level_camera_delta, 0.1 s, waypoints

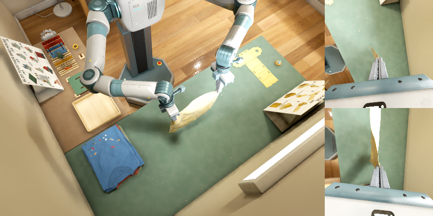R 69 1091 357, 22 96 -15, 40 -23 -89, 2. L 312 1065 509, 11 97 -20, 43 -22 -87, 2. Base. Camera 1452, 1 94 35, 100 -1 0

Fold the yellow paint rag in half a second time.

R502490490495495505502 L504507496499497500498 B500500500
